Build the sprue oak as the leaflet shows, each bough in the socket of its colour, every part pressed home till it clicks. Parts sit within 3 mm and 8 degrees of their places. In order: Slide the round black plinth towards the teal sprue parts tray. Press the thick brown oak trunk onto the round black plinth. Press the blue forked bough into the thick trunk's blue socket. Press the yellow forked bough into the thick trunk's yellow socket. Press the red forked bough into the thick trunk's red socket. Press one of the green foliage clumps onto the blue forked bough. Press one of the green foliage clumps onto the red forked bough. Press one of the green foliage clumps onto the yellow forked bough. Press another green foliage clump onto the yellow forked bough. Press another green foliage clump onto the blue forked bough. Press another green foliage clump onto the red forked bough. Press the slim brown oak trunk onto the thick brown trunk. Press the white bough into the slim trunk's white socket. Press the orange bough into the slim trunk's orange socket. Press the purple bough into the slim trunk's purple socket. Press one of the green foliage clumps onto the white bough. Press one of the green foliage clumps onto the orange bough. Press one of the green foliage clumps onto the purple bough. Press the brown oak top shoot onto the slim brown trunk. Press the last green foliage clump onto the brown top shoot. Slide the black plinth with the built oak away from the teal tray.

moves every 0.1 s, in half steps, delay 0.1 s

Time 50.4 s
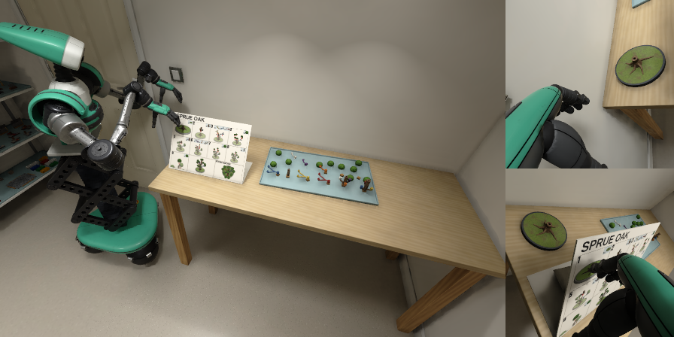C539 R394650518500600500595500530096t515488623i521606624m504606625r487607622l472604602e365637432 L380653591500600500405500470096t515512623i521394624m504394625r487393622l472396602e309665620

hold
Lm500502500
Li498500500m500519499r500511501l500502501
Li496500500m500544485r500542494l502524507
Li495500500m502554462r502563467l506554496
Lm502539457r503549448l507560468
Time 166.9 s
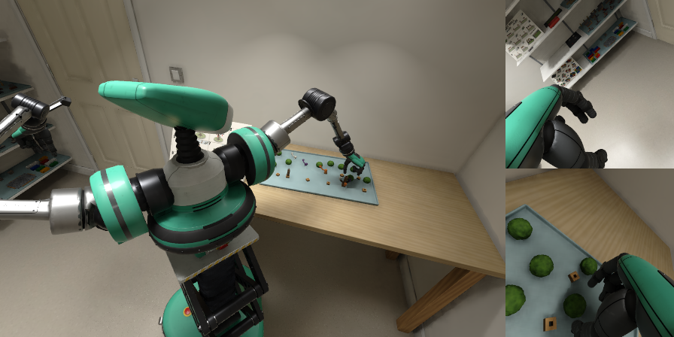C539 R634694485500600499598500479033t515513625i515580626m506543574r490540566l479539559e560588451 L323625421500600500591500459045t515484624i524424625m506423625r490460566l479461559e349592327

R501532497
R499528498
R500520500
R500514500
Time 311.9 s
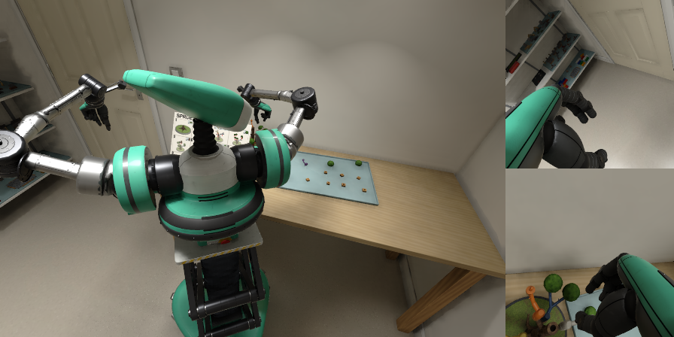C539 R519657548500600505586498551016t515525624i515569625m506543574r490540566l479539559e555596470 L349626470500600500575500434045t515484624i524424625m506423625r490460566l479461559e347592371

R622514448496560501500
R620518449496560501500
R620526449497562500500
R619534451497562500500
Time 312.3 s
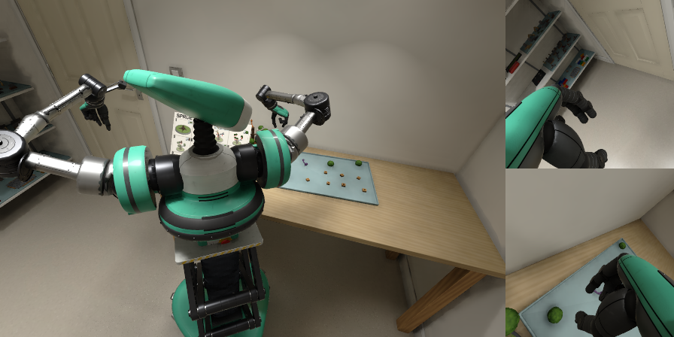C539 R547660537500600503600500508016t515525624i515569625m506543574r490540566l479539559e568600462 L349625470500600500575500434045t515484624i524424625m506423625r490460566l479461559e347592371

R613548453497562500500
R604562457496560501500
R590582463497558500500
R575594469497554500500
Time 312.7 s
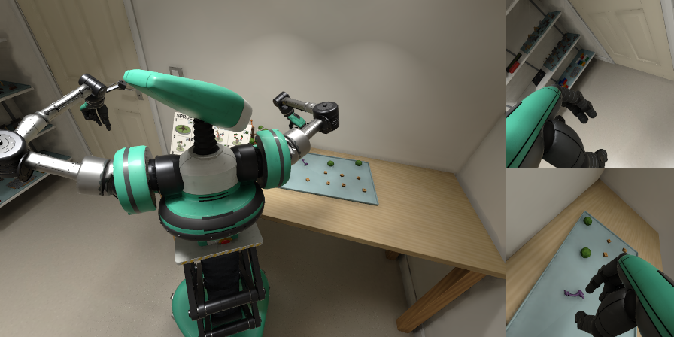C539 R569671528500600501594500465016t515525624i515569625m506543574r490540566l479539559e574607458 L349625470500600500575500434045t515484624i524424625m506423625r490460566l479461559e347592371

R550594479498544501500e494538512
R529584488500536500500e489542516
R512568493500526500500
R503550498500516500500
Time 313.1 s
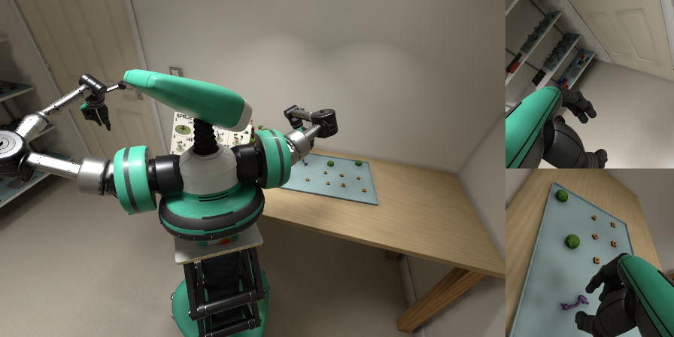C539 R578690524501600500579500438016t515525624i515569625m506543574r490540566l479539559e572614462 L349625470500600500575500434045t515484624i524424625m506423625r490460566l479461559e347592371

R500526500
R499508498
hold
hold
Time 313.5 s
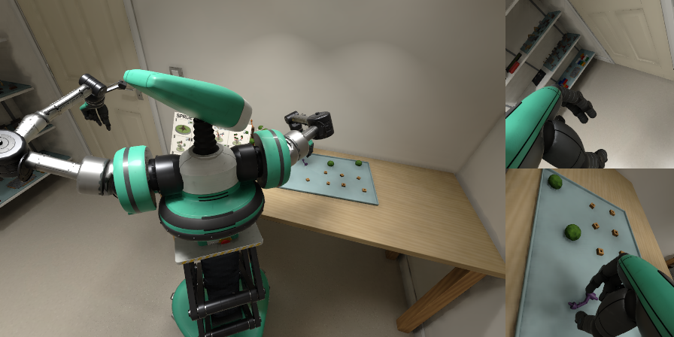C539 R578695523500600500576500435016t515525624i515569625m506543574r490540566l479539559e571616463 L349625470500600500575500434045t515484624i524424625m506423625r490460566l479461559e347592371

R503514500
R503530500
R502536499
R500532500
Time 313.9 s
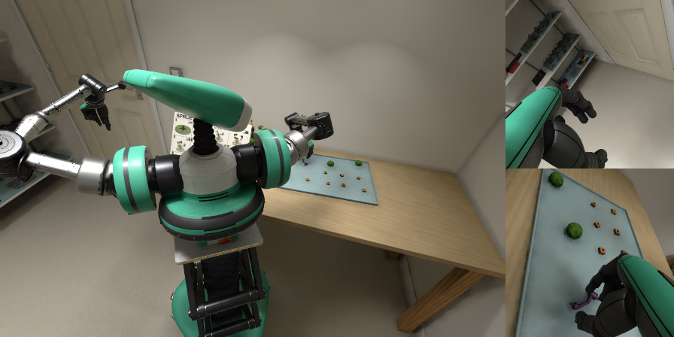C539 R579698523500600500576500435016t515525624i515569625m506543574r490540566l479539559e570617464 L349625470500600500575500434045t515484624i524424625m506423625r490460566l479461559e347592371

R500524500
R500518500
hold
hold
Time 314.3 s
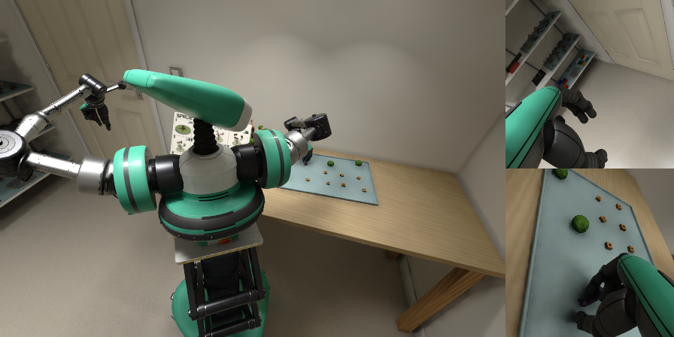C539 R579703523500600500576500435016t515525624i515569625m506543574r490540566l479539559e569619465 L349625470500600500575500434045t515484624i524424625m506423625r490460566l479461559e347592371

hold
R500502500t500504500i500496500
R498502501
Rt500504500i500495500
Rt500503500i500494500
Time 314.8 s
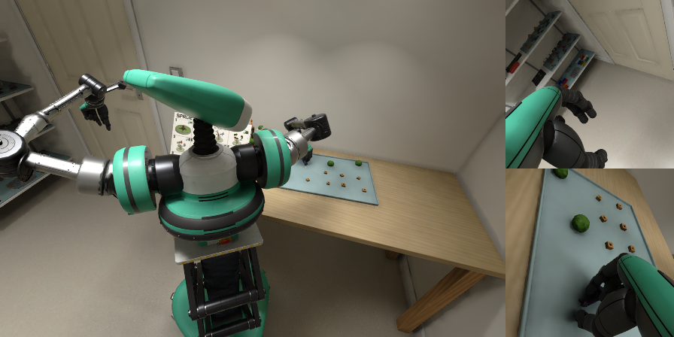C539 R579703524501600500576500435011t515529624i515567626m506543574r490540566l479539559e569619465 L349625470500600500575500434045t515484624i524424625m506423625r490460566l479461559e347592371

Rt500503501i500494500
R498504501t500503500i501493499
Rt500504500i501492499
Rt500505500
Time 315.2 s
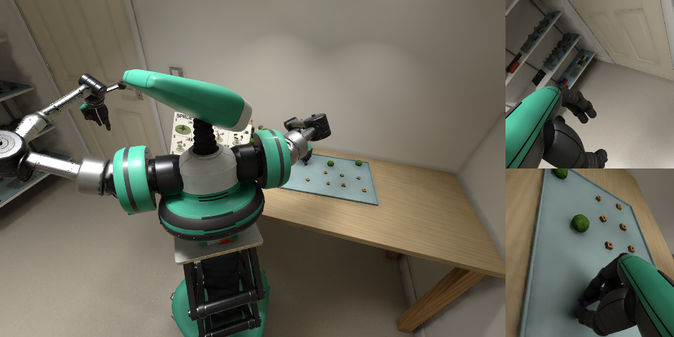C539 R579703524501600500576499435006t515532625i515563626m506543574r490540566l479539559e569619465 L349625470500600500575500434045t515484624i524424625m506423625r490460566l479461559e347592371

Ri501495500
Rt500505500i500497500
Rt500503499i500496499
Rt500508497i501492497m500500498r500500498l500501498
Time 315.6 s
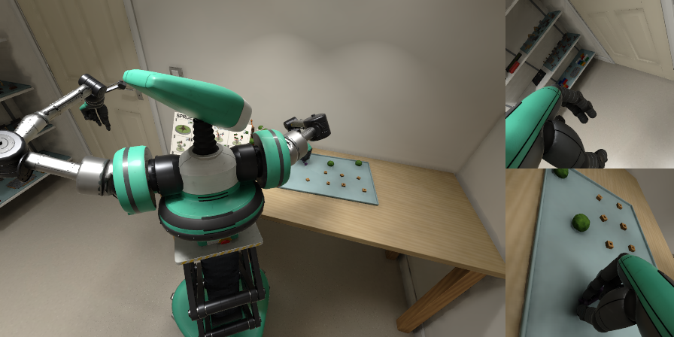C539 R578703524500600500576500435001t515535625i516558626m506543574r490540566l479539559e569619465 L349626470500600500575500434045t515484624i524424625m506423625r490460566l479461559e347592371

Rt501510496i502490496m500500497r500500497l501500497
Ri502491497m500500497r500500497l501501497
R502500499t501511497i502490497m500500497r500500497l501501497
R506484498500498500500m500500497r500500497
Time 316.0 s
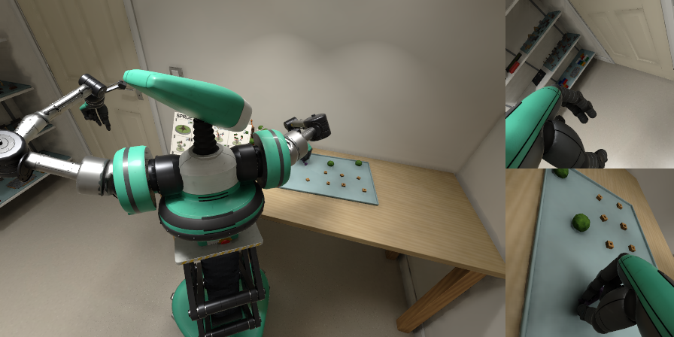C539 R578703524500600500576500435000t515535624i517556625m506544571r490540563l479540556e569619465 L349625470500600500575500434045t515484624i524424625m506423625r490460566l479461559e347592371

R516468495500490500500
R548462483500472503500m500500497r500500497l500500498
R584466468500454503500
R611476457501438502500m500500497r500501497l500500498
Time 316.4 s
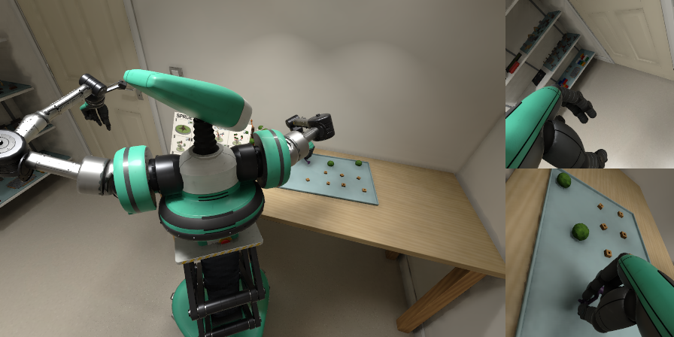C539 R585697522499600500584501445000t515536624i517557626m506544567r490540559l479540554e578616456 L349626470500600500575500434045t515484624i524424625m506423625r490460566l479461559e347592371

R623484453500428500500
R627494452500424500500m500500497l500501498
R624500454500424500500m500501498r499501499e549536368
R611514457500432500500e529524391
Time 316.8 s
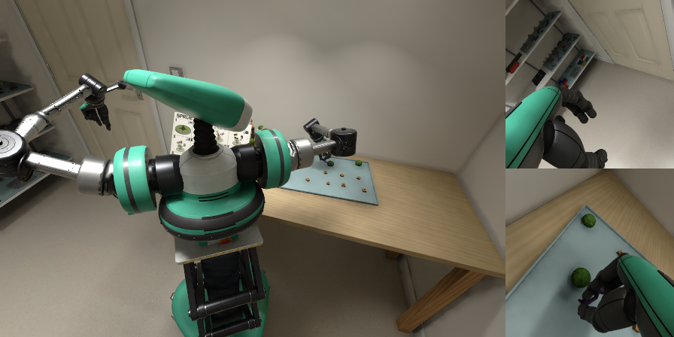C539 R610695512498600499600502493000t515536624i517557626m506544564r490541557l478541551e591623429 L349625470500600500575500434045t515484624i524424625m506423625r490460566l479461559e347592371

R593528463502446499500
R558540477502464499500t502510497m500500499r500501499l500501500
R527542489502478499500
R507528499
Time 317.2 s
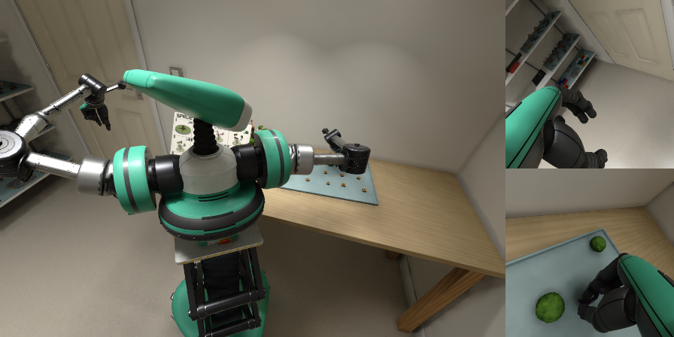C539 R626701506498600498596502527000t515536624i517557626m506545563r490542556l478542551e593624419 L349625470500600500575500434045t515484624i524424625m506423625r490460566l479461559e347592371

hold
hold
hold
Rt501508498i500493498
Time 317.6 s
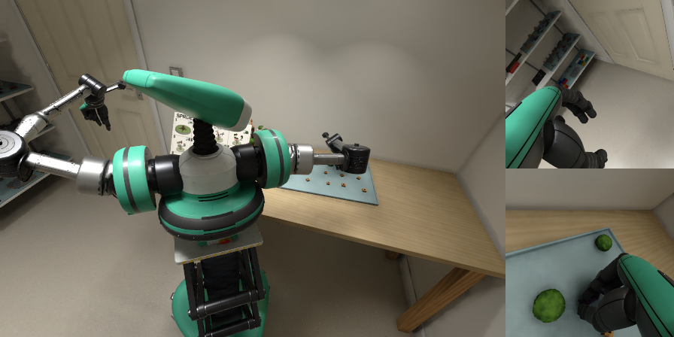C539 R626703506499600499596502529000t515536624i517556626m506545563r490543556l478542551e593624419 L349626470500600500575500434045t515484624i524424625m506423625r490460566l479461559e347592371

Rt500503499i500498499
R500500500t500499500i500501500
Rt500499500
Rt500498500i500502500
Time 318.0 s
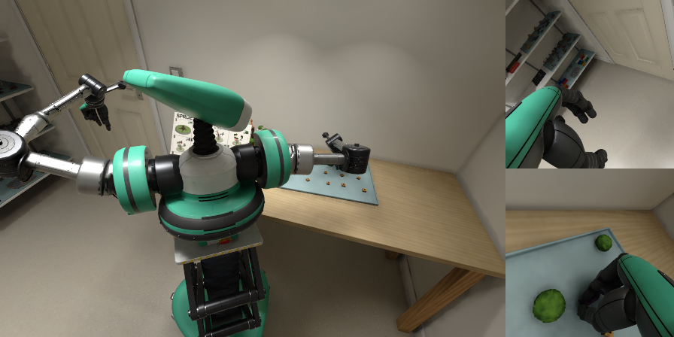C539 R626703506499600499596501529002t515534625i516558626m506545563r490543556l478542551e593624419 L349626470500600500575500434045t515484624i524424625m506423625r490460566l479461559e347592371

Rt500498500i500503500
Rt501495500i500507500m500500502r500499501l500499501
Rt500492500i499512500r500497503l500500503
Ri498513500m500499507r500498506l500499504
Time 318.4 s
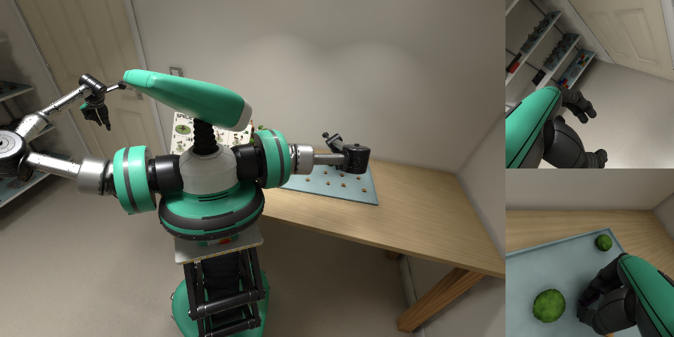C539 R626703506499600499596502529006t515531625i517560625m506545563r490542556l478542551e593624419 L349625470500600500575500434045t515484624i524424625m506423625r490460566l479461559e347592371

Ri498510500m500500506l501498506
Rm500500506r500500503
Rm500500502r500500502l500500502
Ri499500500m500500502r500500502l500500502
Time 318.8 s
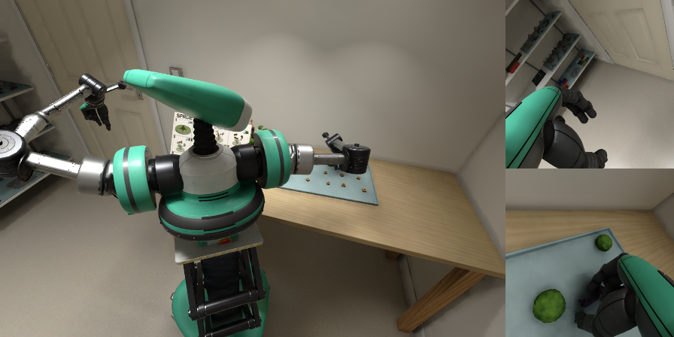C539 R626703506499600499596502529018t515525625i515573625m506544570r490540562l478540557e593624419 L349625470500600500575500434045t515484624i524424625m506423625r490460566l479461559e347592371

Ri500499500m500500502r500500502
R500498500497500500500i500498500r500500502
R500482503490496497500i500497500m500500502r500500502
R502466506482492494500i500496500
R507462509463484485500l501499500
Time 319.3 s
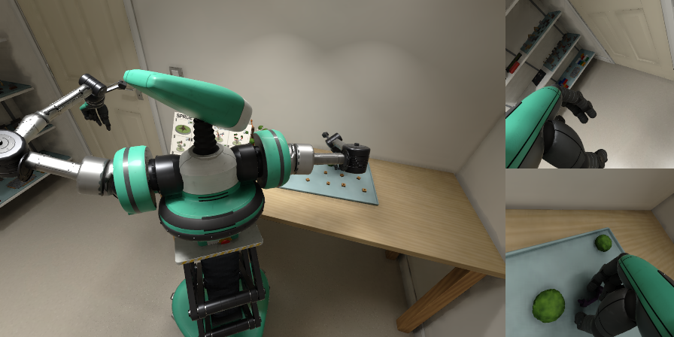C539 R626701506500600495595502531018t515525625i514572625m507544573r490540566l478540559e593623421 L349625470500600500575500434045t515484624i524424625m506423625r490460566l479461559e347592371

R511468511444478477500
R515476513437476471500
R520486512437476468500i500499500
R522502506443476469500
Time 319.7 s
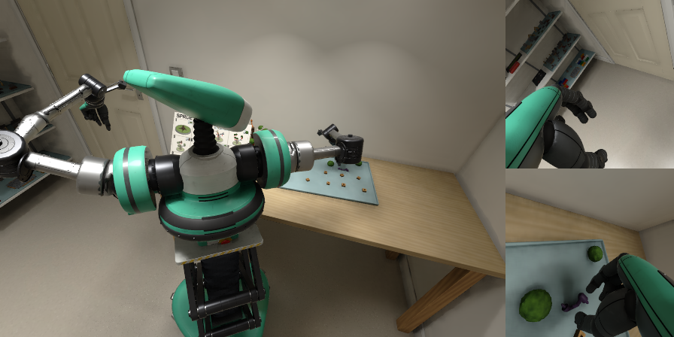C539 R630695507519590460590500544017t515525625i515570625m507544574r490540566l479539559e589621437 L349625470499600500575500434045t515484624i524424625m506423625r490460566l479461559e347592371

R519516498453480473500
R512514496474488482500
hold
hold
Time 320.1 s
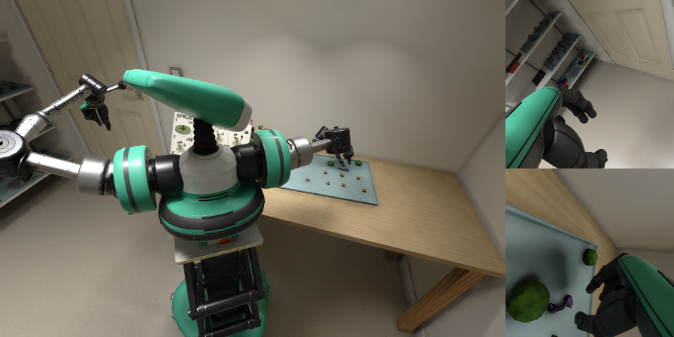C539 R634696507537572441584500554017t515525625i515569625m507544574r490540566l479539559e585622445 L349626470499600500575500434045t515484624i524424625m506423625r490460566l479461559e347592371

hold
R504514495502496499500
R507526489502494499500
R507532487501494502500
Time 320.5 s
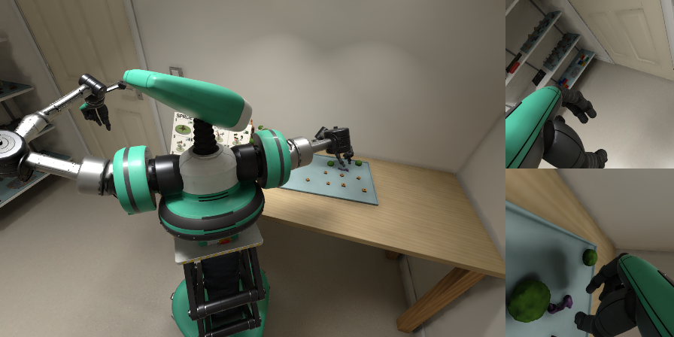C539 R634698506539572442583499556017t515525625i515569625m507544574r490540566l479539559e585622445 L349625470500600500575500434045t515484624i524424625m506423625r490460566l479461559e347592371

R506528488501496502500
R505522491
R504514495
R502508499
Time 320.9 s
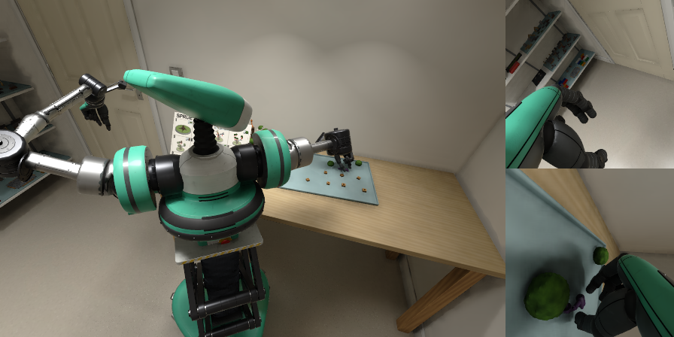C539 R636703504540572444582499557017t515525625i515569625m507544574r490540566l479539559e585623444 L349625470500600500575500434045t515484624i524424625m506423625r490460566l479461559e347592371

hold
R500500500
hold
Rt501504500i500497500
R498500501t501506500i501495500
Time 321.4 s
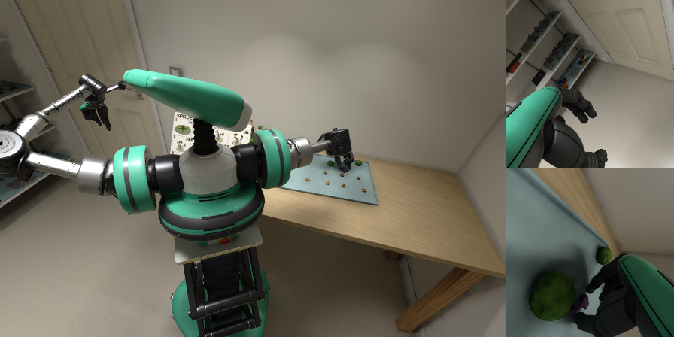C539 R636704504540572444582499557017t514525625i515569625m507544574r490540566l479539559e585623444 L349625470500600500575500434045t515484624i524424625m506423625r490460566l479461559e347592371

R498502501t501506500i501495500
R498502501t500506500i500495500
Rt501506500i500495500
Rt501506500i501494500
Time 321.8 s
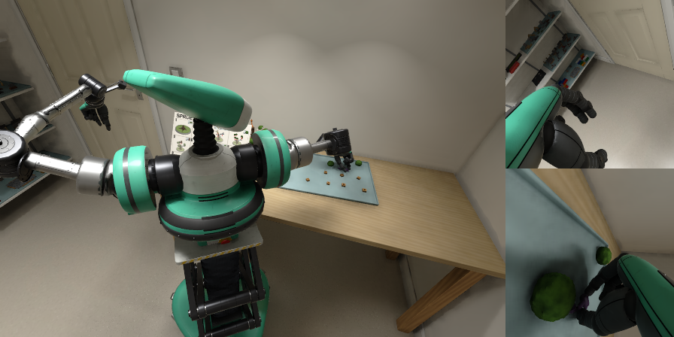C539 R635704504540572444582499557006t514532625i515564626m507544574r490540566l479539559e585623445 L349625470500600500575500434045t515484624i524424625m506423625r490460566l479461559e347592371

R500502500t501506500i501493500
Rt501506499i501492499
Rt501503499i501495499
Rt501506498i501492497r500500499
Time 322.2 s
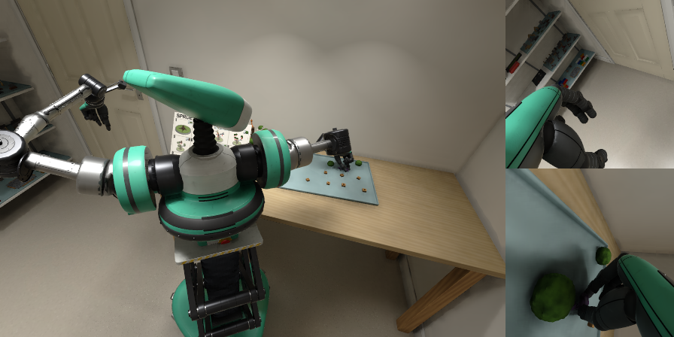C539 R635704504540572444582499557002t515536625i515561627m507544574r490540566l479539559e585623445 L349626470500600500575500434045t515484624i524424625m506423625r490460566l479461559e347592371

Rt501511497i502488496m500500497r500500497l500500498
Rt501511496i502487495l501500497
Rt501511496i502487496m500500497r500500497
Rm500500497r500500497l501501497
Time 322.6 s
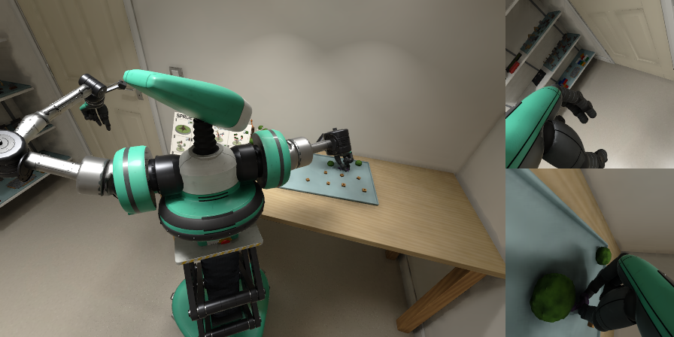C539 R635704504540572444582499557000t514537624i515560626m507544571r490540563l479539557e585623445 L349625470500600500575500434045t515484624i524424625m506423625r490460566l479461559e347592371

Rm500500497r500500497
R500500500m500500497r500500497l500500498
R500484500m500500497r500501497l500500498
R498466494501498502500
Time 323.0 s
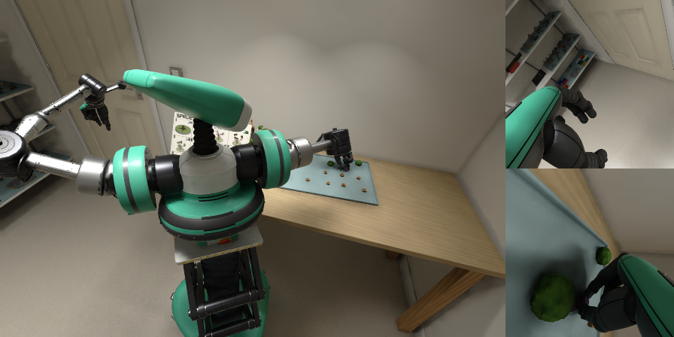C539 R635703504540572444582499558000t514536624i516559626m507544567r490540559l479539554e585623444 L349626470500600500575500434045t515484624i524424625m506423625r490460566l479461559e347592371

R486456475515486506500t501508498i501492498m500500497r500501498l500501498
R471460457531474514500r500501499l500501499
R462470441540466519500r499502499
R458482436541462524500t502510497i502490497l500501499e518510318
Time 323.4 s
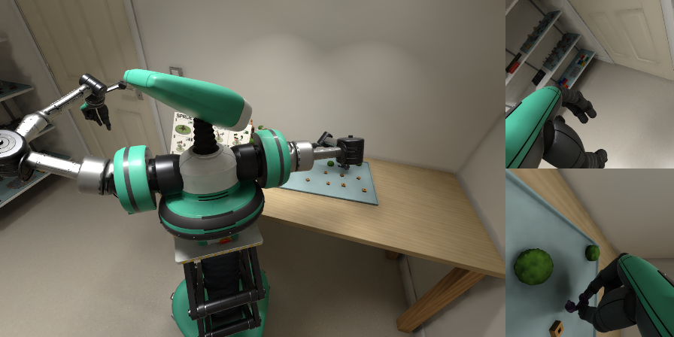C539 R631696499541582460574495567001t514536625i516559626m507544565r490541558l479540552e592621428 L349626470500600500575500434045t515484624i524424625m506423625r490460566l479461559e347592371

R456492438538462526500t502511496i502489496m500501499r500501499e497514330
R456498443538462529500t502512496r500501499
R454498447536462533500m500500499
R454498450533462535500t502511497
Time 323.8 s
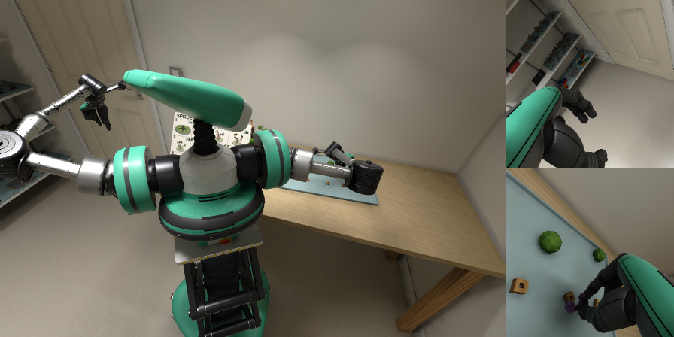C539 R621695487529596497553486584001t515536624i516559626m507545564r490543556l478541551e591623387 L349625470500600500575500434045t515484624i524424625m506423625r490460566l479461559e347592371

R452498458531462537500
R451498467529462538500
R460498481523468533500e494418495
R470496491517478525500
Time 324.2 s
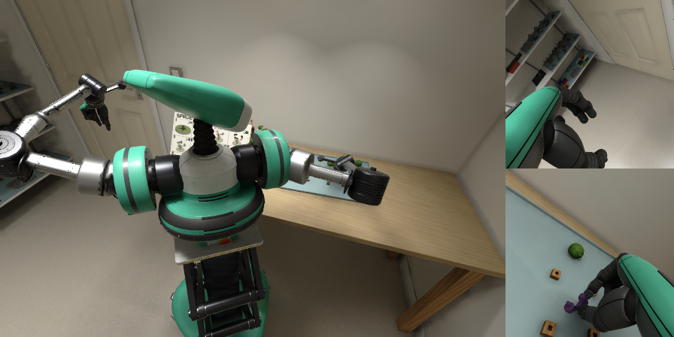C539 R610694481503598520535480592001t515536625i516559626m507545563r490543556l478541551e586612376 L349625470500600500575500434045t515484624i524424625m506423625r490460566l479461559e347592371

R479498496513484520500
R480500498510484520500t501510497i501491497m500500499
R473502498510480523500t501511497i501490497e505414605
R458504502513472533500t501510497i501491497
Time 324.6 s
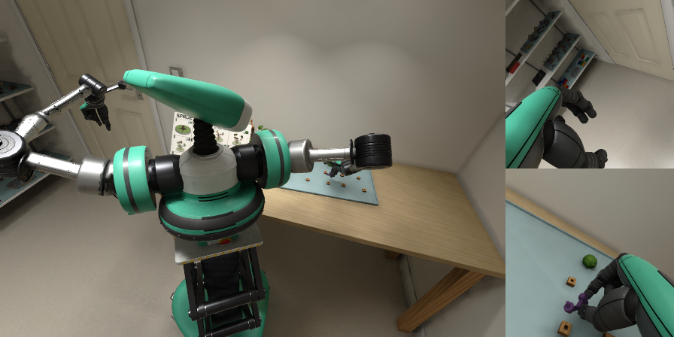C539 R606694481489596527528477593001t515536625i516559626m507545563r490543556l478541551e587595388 L349625470499600500575500434045t515484624i524424625m506423625r490460566l479461559e347592371

R448502505515466542500t501509497
R442504510513462546500t502510497
R441504515510462548500t502512496i502489496
R439506520507462548500i502490497
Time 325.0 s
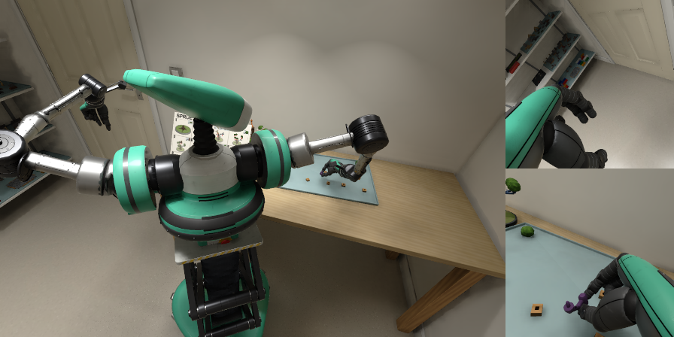C539 R594694483456585529512474596001t515536625i516559626m507545562r490543556l478541551e589591405 L349625470500600500575500434045t515484624i524424625m506423625r490460566l479461559e347592371

R442514517505466542500t501511497
R459524512502474532500t501508498i501493498
R476526508500484520500t500505499i500495499m500500502l500500501
Rt501505498m500500503r500499502
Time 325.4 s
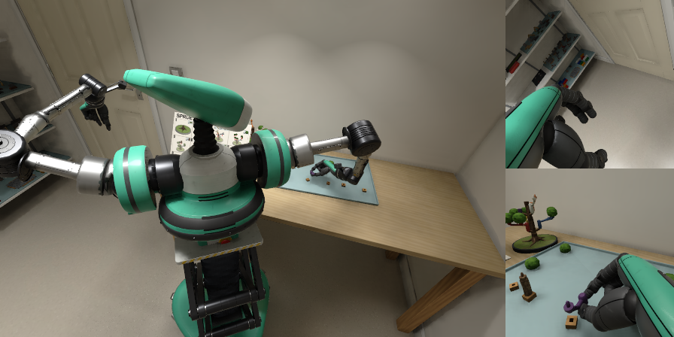C539 R583697485430569518498473596001t515536625i516559626m507545562r490543556l478541551e592602417 L349625470500600500575500434045t515484624i524424625m506423625r490460566l479461559e347592371

R497504500m499499504l501499502
R499498498500500500500i501494498r500499502l501499502
hold
hold
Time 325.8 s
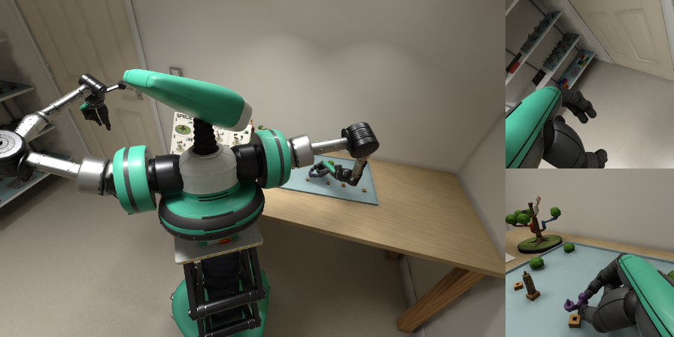C539 R582698485428568517497473596001t515536624i516559626m506544567r490542559l479540554e593605419 L349625470500600500575500434045t515484624i524424625m506423625r490460566l479461559e347592371

R498500491500500503500
R495500484499500506500
R491500479499500506500
R490500480499500506500
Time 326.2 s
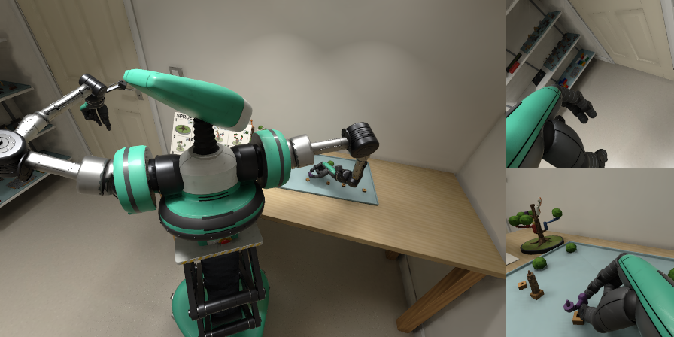C539 R581698483427566516498473596001t515536624i516559626m506544567r490542559l479540554e593605419 L349625470500600500575500434045t515484624i524424625m506423625r490460566l479461559e347592371

R493500488
R498500494500500503500
hold
hold
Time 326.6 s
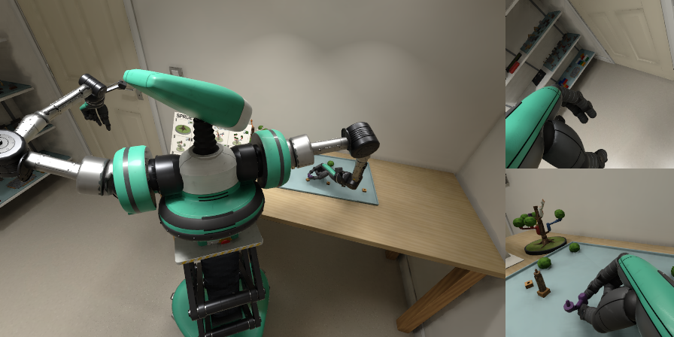C539 R580698481425564516498474596001t515536624i516559626m506544567r490542559l479540554e593605419 L349625470500600500575500434045t515484624i524424625m506423625r490460566l479461559e347592371

hold
R498504501497500500500
R498506501496500501500
R498506501
hold
R500502500
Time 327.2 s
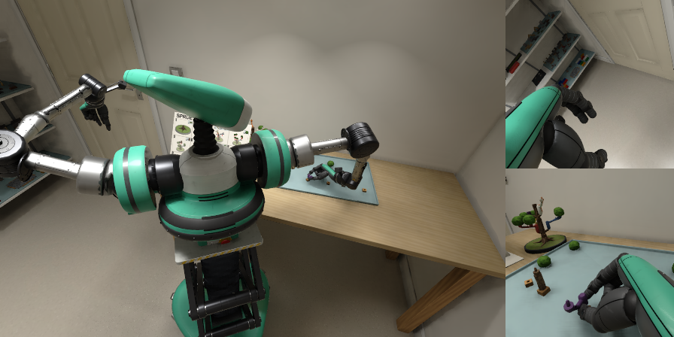C539 R580699481425564515498476597001t515536624i516559626m506544567r490542559l479540554e593605420 L349625470500600500575500434045t515484624i524424625m506423625r490460566l479461559e347592371

R500502500499500498500
R499504498
hold
R500502500
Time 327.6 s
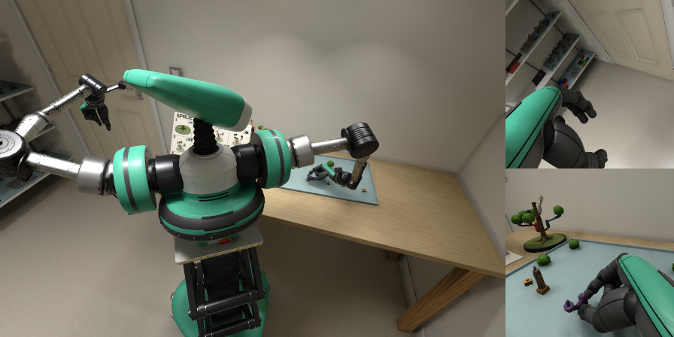C539 R580700481425565515498476597001t515536624i516559626m506544567r490542559l479540554e593605420 L349625470500600500575500434045t515484624i524424625m506423625r490460566l479461559e347592371

R500502500
R500504500
hold
R500504500
